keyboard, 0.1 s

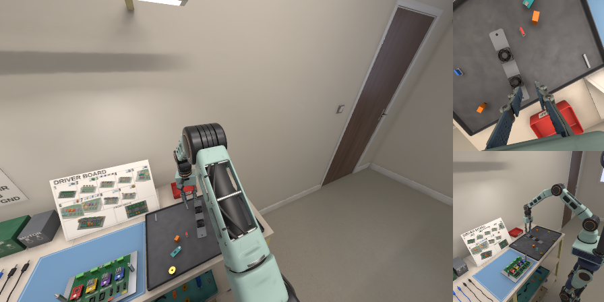R -200 647 579, 0 100 -1, -98 0 -18, 35. Base. Camera 741, 0 51 86, 100 0 0

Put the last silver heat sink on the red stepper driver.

> d15 f1 w18 q4
